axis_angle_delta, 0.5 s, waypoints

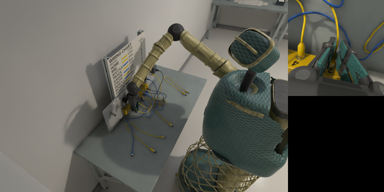R 704 58 71, 2 0 -100, 8 100 0, 12. Base. Camera 192 824 1109, 35 -63 -70, -90 -44 -5

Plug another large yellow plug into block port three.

position: -0.1 0.1 0.2; gripper: 2.7
base: 0.0 0.0 0.0
